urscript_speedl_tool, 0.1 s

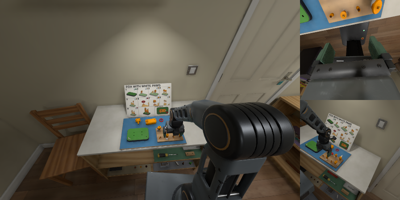R 144 593 349, 0 100 0, 100 0 8, 94. Base. Camera 761, 0 66 75, 100 0 0

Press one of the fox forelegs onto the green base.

speedl(in_tool([0.123, 0.038, 0.050, 0.00, 0.00, 0.35]), a=5)
rq_move(109)
set_base([0.000, 0.000, 0.00])
